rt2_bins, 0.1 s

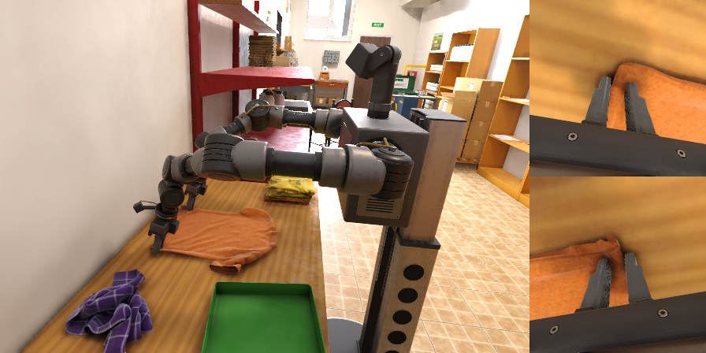R 700 -153 816, 28 1 -96, 0 -100 -1, 18. L 700 146 816, 28 -1 -96, 0 -100 1, 18. Base. Camera 270 978 1414, 10 -93 -36, -99 -12 4

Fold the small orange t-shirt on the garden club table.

0 128 129 128 128 128 128 233 128 127 128 128 127 128 233 128 128 128
